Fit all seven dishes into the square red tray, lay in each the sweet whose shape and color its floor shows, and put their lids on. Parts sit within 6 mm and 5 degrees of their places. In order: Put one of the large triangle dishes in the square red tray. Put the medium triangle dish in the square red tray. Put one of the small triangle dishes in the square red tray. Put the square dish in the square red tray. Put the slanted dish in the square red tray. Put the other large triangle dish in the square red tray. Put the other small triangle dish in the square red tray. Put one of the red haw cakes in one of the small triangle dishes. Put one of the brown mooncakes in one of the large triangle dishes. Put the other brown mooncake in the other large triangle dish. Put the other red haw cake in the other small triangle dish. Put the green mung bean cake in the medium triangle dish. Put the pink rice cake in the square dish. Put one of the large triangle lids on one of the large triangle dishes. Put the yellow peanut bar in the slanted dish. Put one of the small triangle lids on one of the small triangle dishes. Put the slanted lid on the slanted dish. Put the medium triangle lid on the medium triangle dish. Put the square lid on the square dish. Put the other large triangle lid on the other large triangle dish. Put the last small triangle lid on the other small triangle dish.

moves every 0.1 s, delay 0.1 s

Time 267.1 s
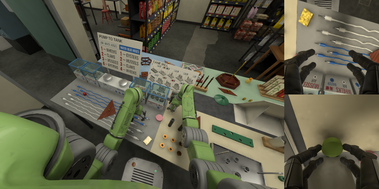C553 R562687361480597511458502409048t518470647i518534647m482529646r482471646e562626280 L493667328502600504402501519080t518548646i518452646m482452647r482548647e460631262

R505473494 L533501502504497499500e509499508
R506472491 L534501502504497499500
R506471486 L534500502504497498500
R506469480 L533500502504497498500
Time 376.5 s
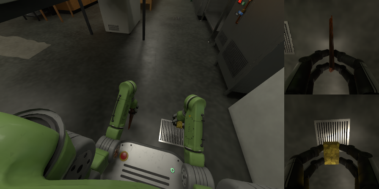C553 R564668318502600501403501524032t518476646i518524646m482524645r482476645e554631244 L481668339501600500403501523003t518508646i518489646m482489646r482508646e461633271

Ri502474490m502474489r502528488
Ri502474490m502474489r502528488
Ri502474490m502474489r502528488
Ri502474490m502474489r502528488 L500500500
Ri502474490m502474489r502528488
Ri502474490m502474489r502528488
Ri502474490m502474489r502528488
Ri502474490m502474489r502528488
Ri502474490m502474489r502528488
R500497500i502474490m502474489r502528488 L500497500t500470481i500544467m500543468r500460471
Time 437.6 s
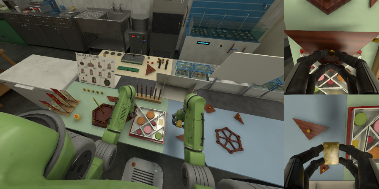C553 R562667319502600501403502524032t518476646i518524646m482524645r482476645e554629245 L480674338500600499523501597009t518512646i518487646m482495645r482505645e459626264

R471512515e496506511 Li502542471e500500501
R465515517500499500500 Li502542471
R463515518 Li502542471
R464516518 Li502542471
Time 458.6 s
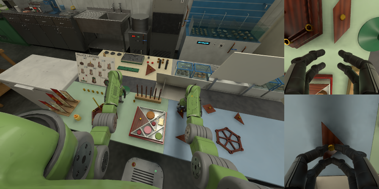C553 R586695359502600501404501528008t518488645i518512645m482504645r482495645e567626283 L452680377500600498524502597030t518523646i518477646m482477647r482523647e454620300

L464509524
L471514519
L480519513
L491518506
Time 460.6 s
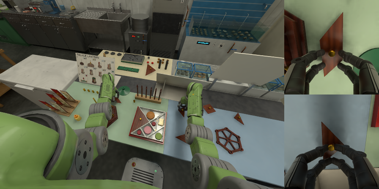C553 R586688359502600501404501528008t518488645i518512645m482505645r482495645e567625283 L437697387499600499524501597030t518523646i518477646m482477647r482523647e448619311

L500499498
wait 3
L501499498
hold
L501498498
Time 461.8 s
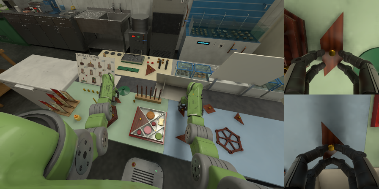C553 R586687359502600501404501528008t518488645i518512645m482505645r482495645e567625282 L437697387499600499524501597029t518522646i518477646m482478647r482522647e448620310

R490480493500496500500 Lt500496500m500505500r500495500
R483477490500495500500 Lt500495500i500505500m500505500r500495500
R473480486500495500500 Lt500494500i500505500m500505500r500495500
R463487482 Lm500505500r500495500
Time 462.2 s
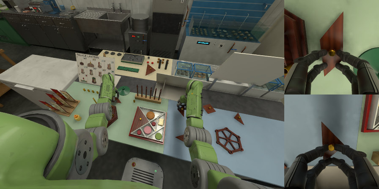C553 R579679355502600502402501522008t518488645i518512645m482505645r482495645e563626278 L437697387499600499524501597016t518516647i518483646m482484647r482516647e448620310

R458494481499498500500 Lt500495500i500505500m500505500r500495500
R456498482 Lt500499500i500501500m500505500r500495500
R457499482 Li500500499m500505500r500495500
R458498481 Li500500499m500505500r500495500
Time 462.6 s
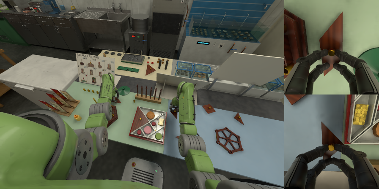C553 R561677348502600502402502520008t518488645i518512645m482505645r482495645e556630270 L437697387499600499524501597014t519514647i518484647m482490647r482510647e448619310

R457499481 Lm500506500r500495500
R457499481 Lt500498499m500501499r500499499
R457499481 Lt500486494i500518493m500517491r500483491
R458499482 Lt500475486i500534481m500532478r500468478
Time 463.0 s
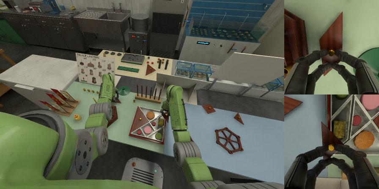C553 R543677341503600501402502520008t518488645i518512645m482505645r482495645e550633264 L437697387499600499524501597012t519512647i518485646m482494646r482506646e448619310

R463500483 Lt500472484i500539476m500536474r500464474
R469501486i499459471 Li500539475m500535474
R478502489i499459471
R485504492i499459471
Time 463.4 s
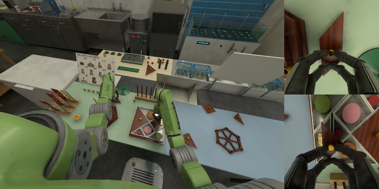C553 R529678335503600501402502520008t518488645i518512645m482505645r482495645e546634260 L437697387500600499524501597009t519511646i518486646m482495645r482505645e449619311

R490506494i499459471
R491507495i499459471
R493507496i499459471
R494508496i499459471
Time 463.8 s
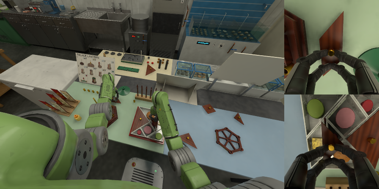C553 R525681333502600501402502520008t518488645i518512645m482505645r482495645e545636259 L437697387500600499524501597009t519511646i518486646m482495645r482505645e448619310

R496506496i499459471
R498503497i499459471
R499501498i499459471
Ri499459471
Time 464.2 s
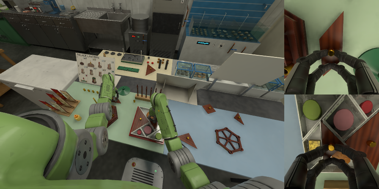C553 R524683333502600501402502520008t518488645i518512645m482505645r482495645e545636258 L437697387500600499524501597009t519511646i518486646m482495645r482505645e448619310

Ri498459471
Ri498459471
Ri498459471
Ri498459471
Ri498459471
R502499498i498459471
Ri498459471
Ri498459471
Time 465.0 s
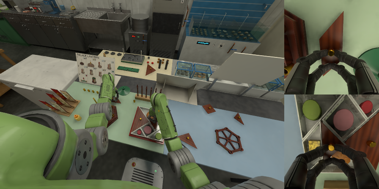C553 R524683333502600501402502520008t518488645i518512645m482505645r482495645e545636258 L437697387500600499524501597009t519511646i518486646m482495645r482505645e448619310

Ri498459471
Ri498459471
Ri498459471
R501500499i498459471 L501498499
R500502499i498459471 L501496499
R500503499500501499500i498459471 L501494499
R500504499i498459471 L501492498
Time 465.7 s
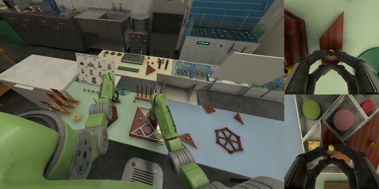C553 R524684333502600501402502521008t518488645i518512645m482505645r482495645e545637258 L437696387500600499524501597009t519511646i518486646m482495645r482505645e449619310

R500504499i498459471 L500491498
R500504499i498459471 L500491498
R500503499i498459471 L501490499
R501503499i498459471 L501490499
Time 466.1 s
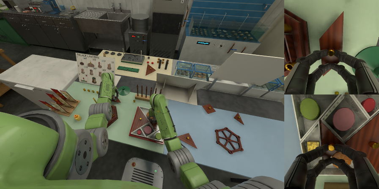C553 R523686333503600501402503521008t518488645i518512645m482505645r482495645e545637258 L437693387500600499524501597009t519511646i518486646m482495645r482505645e449619310

R501503499i498459471 L501490499
R501503499i498459471 L500491499
R501502499i498459471 L501492498
R501501499i498459471 L501493498
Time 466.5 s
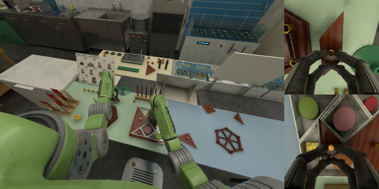C553 R523687333503600501402503521008t518488645i518512645m482505645r482495645e545638258 L437689387500600499524501597009t519511646i518486646m482495645r482505645e449618310

Ri498459471 L501495498
Ri498459471
Ri498459471
R501500499i498459471
Ri498459471
Ri498459471
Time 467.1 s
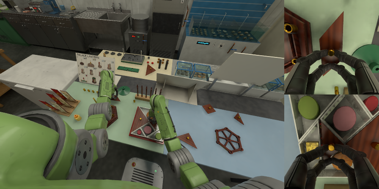C553 R523687333503600501402503521010t518487646i518513646m482505645r482495645e545638258 L437688387500600499524501597009t519511646i518486646m482495645r482505645e449618310

Rt500516493i499476489m500478488r500522488
Rt500499500i500499500m500499500r500501500
Ri500501500m500501500r500499500
R501501498t500499500i500501500m500501500r500499500
Rt500499499i500501499m500501499r500499499
Rt500498499i500502499m500502499r500498499
Rt500490500i500509500m500513500r500487500
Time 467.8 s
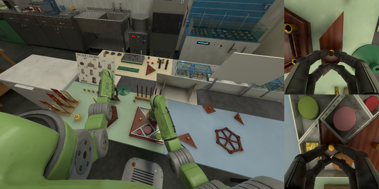C553 R524687333503600501402503521014t518485645i518515645m482508645r482492645e545638258 L437688387500600499524501597009t519511646i518486646m482495645r482505645e449618309

R500499499t500490501i500511501m500514501r500486501
Rt500493501i500512501
Rt500499501i500510501m500507501r500493501
hold
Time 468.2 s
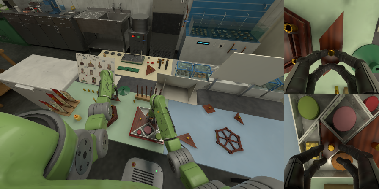C553 R523687333503600501402503521034t518476646i518526646m482521646r482479646e545638258 L437688387500600499524501597009t519511646i518486646m482495645r482505645e449618310

Ri500505502 Li500539474
hold
Ri500502501
Ri500501501
Ri500500501
hold
Ri500499501
hold
Ri500499500
Ri500498500
hold
R502500499i500498500e499504502 L501496499e500498501
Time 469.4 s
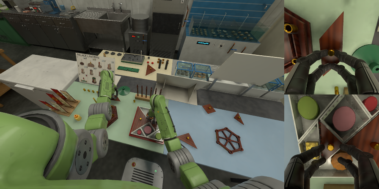C553 R523687333502600501402502521034t518477647i518527647m482522646r482477646e545638258 L437688387500600499524501597009t519511646i518486645m482495645r482505645e449618310

R501496498i500497500 L503491497
R501490498 L506484496
R501483498 L510474494
R504479497i500498499 L515471490500498500500
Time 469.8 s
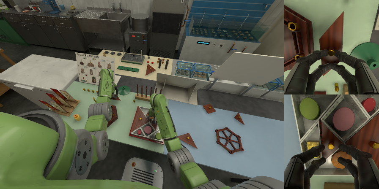C553 R523683333503600501402503521031t518477647i518524647m482522646r482477646e545637258 L439682386500600499524501597009t519511646i518486645m482495645r482505645e450616307

R510480494500499500500 L521475486500495500500t500472483i500542470m500538470r500462471
R514485492499496500500i500499500 L527482483500491500500t500471483i500543469r500462470
R512491492499492500500 L534489479499486500500
R511496493500489500500 L538494476499483500500
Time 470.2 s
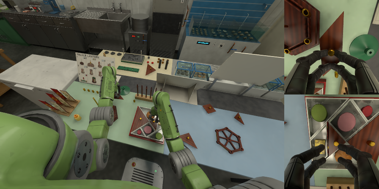C553 R527676330502600500401502515030t518477647i518523647m482523646r482477646e546635257 L450674380500600500511500599008t519511646i518486645m482495645r482505645e454617301

R515498492500487500500 L540496475499482500500
R519498490500487500500 L541496474499482500500
R520498488500488500500 L541495474499482500500
R520498488500488500500 L540496475500482500500
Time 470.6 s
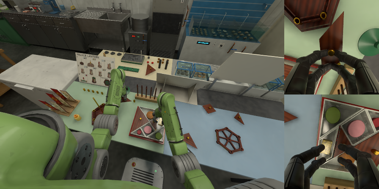C553 R534676327502600501400502497030t518477647i518523647m482523646r482477646e549635252 L466672369499600499485501599008t519511646i518487645m482495645r482505645e460621292

R520497489500487500500 L539498477500483500500
R520497489500487499500 L538499479499483499500
R520498489500488499500 L538500480499482499500
R519498489499488500500 L537502481499481500500
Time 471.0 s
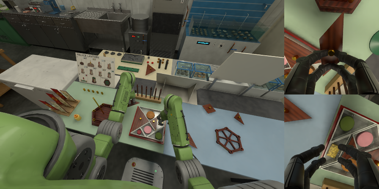C553 R542675322502600502402502479030t518477647i518523647m482523646r482477646e551634247 L482672360500600499461501592008t519511646i518487645m482495645r482505645e464624286

R519498488499488500500 L538502482500481500500
R520498488500488500500 L539502482500481499500
R520498488500487500500 L540501482500481499500
R519497488500487500500 L540501482500481500500
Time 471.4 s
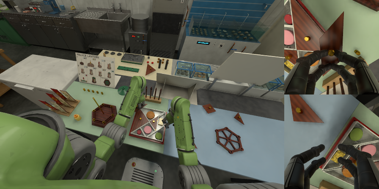C553 R550674317501600502408501461030t518477647i518523647m482523646r482477646e552633242 L498673353500600499437501577008t519511646i518487645m482495645r482505645e469627284

R518497489500488499500 L540501482500481500500
R516498490500488499500 L539501482500481499500
R514498491500488500500 L539501482500481499500
R514499491500488500500 L540502482499481499500
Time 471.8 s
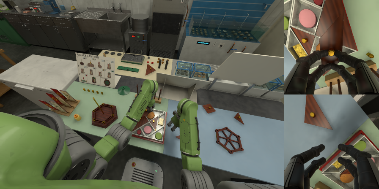C553 R557673313500600502416501445030t518477647i518523647m482523646r482477646e553631238 L515674345500600499418500557008t519511646i518487645m482495645r482505645e475629283

R519501489499487500500 L540501482500482499500
R522503487499487499500 L536501483500482499500
R522505486500488499500 L527501486500483499500
R520506487500488500500 L518502490500487499500
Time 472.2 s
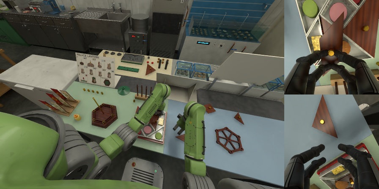C553 R566674308500600502428501431030t518477647i518523647m482523646r482477646e552630234 L530675338500600499406501534008t519511646i518487645m482495645r482505645e481630283

R519506488500488500500 L513504493500493499500
R517506489500488499500 L511506494
R515505490500487499500 L509508494
R513506492500488500500 L508508495
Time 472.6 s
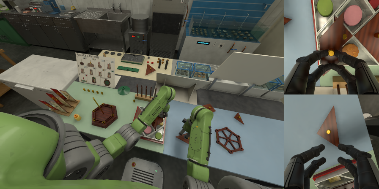C553 R574677303500600501442501419030t518477647i518523647m482523646r482477646e552630232 L535677336501600499404501528008t519511646i518487645m482495645r482505645e484631283

R512509492500490500500 L507510495
R510514493500493499500e499508497 L506511495e501501499
R507518495e499506498 L505510496e502500498
R503519497 L504508497
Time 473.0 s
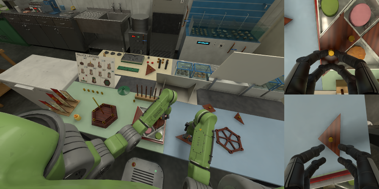C553 R578683300500600501451501413030t518477647i518523647m482523646r482477646e552632231 L538682334501600499404501528008t519511646i518487645m482495645r482505645e485631282

R500515498 L502505498
R499509499 L500503498500500500500
R499503500
hold
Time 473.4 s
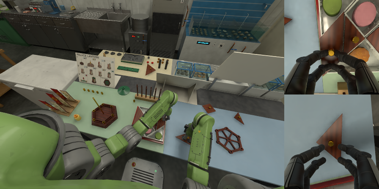C553 R579687300500600501451501413030t518477647i518523647m482523646r482477646e551633230 L539684334501600499404501528008t519511646i518487645m482495645r482505645e485632282

L499499499
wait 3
R498500499 L498500500
hold
R498499499
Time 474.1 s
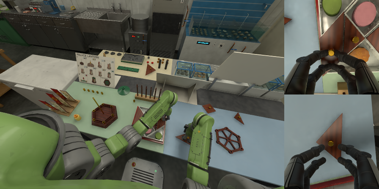C553 R578688300500600501451501413030t518477647i518523647m482523646r482477646e551633230 L539684334501600499404501528008t519511646i518487645m482495645r482505645e485632282

hold
hold
R499501500
R500504500 L499501500
R500506501500500501500 L499503501
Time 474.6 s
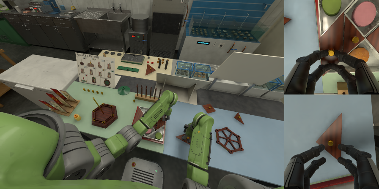C553 R578688300500600501451501413030t518477647i518523647m482523646r482477646e551634230 L539684334501600499404501528008t519511646i518487645m482495645r482505645e485632282

R501508501 L499504501500499500500
R501508501 L499504500
R500507500 L499504500
R500505499 L499503500
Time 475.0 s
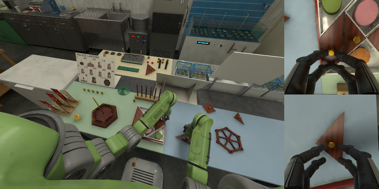C553 R579691301499600501451501413030t518477647i518523647m482523646r482477646e552635231 L539686335501600499404501527008t519511646i518487645m482495645r482505645e485633282

R499505499 L499502499
R499504499 L499502499
R499504499 L500503499
R499503500
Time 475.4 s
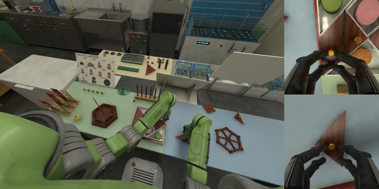C553 R579694301499600501451501413030t518477647i518523647m482523646r482477646e552635231 L539687335501600499404501527008t519511646i518487645m482495645r482505645e485633282

L499501499
R499500499
hold
hold
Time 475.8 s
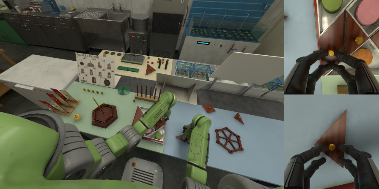C553 R579694301499600501451501413030t518477647i518523647m482523646r482477646e552636231 L539688335501600499404501527008t519511646i518487645m482495645r482505645e485633282

hold
Lt500485493i500524488m500522488r500478488
R500500500 Lt500501500i500501500m500501500r500499500
Li500499500m500499500r500501500
Lt500501500i500499500m500499500r500501500
Lt500501500i500499500m500499499r500501499
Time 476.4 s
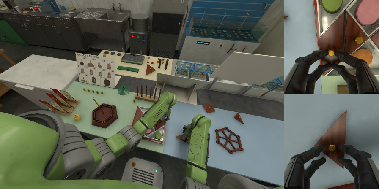C553 R579695301499600501451501413030t518477647i518523647m482523646r482477646e552636231 L539688335501600499404501527013t519513646i518484646m482493646r482507646e485633282

Lt500502499i500498499m500498499r500502499
Lt500509500i500491500m500488500r500512500
Lt500512500i500488500m500486501r500514501
Lt500507501i500492501m500487501
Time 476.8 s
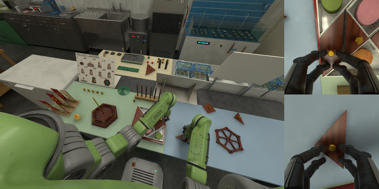C553 R579695301499600501451501413030t518477647i518523647m482523646r482477646e552636231 L539688335501600499404501527028t519521646i518477646m482485646r482515645e485633282

Li500497501r500507501
R499500499 Li500501501
hold
R500500499
Lr500501500
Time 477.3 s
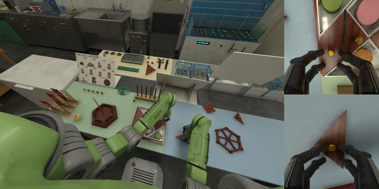C553 R579695301499600501451501413030t518477647i518523647m482523646r482477646e552636231 L539688335501600499404501527033t519523647i518475647m482477646r482522646e485633282

hold
hold
Rt500505500i500494500m500496500r500504500 L499494500
L499487500
Rt500505500i500494500m500496500r500505500 L497477500500500500500i500501500
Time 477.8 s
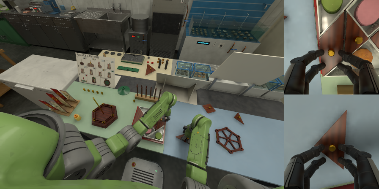C553 R579695301499600501451501413026t518479647i518521647m482521646r482479646e552636231 L539686335501600499404501527032t519523647i518475647m482477646r482523646e485632282

Rt500505500i500494500m500496500r500505500 L492472500i500502500
Rt500505500i500494500m500496500r500504500 L478475502
Rt500505500i500494499m500496500r500505500 L464482503
Rt501500500i500499499m500496500r500505500 L455488504
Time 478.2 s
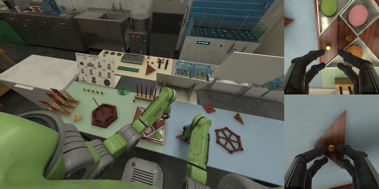C553 R579695301499600501451501413014t518485647i518515647m482516646r482484646e551636231 L533676336501600499404501527030t519523647i518477647m482477646r482523646e480631281

Rm500496500 L453490505
Rt500500499m500496500r500505500 L453492505
Rm500496500r500505500 L453493505
Rm500496500r500505500 L453493506
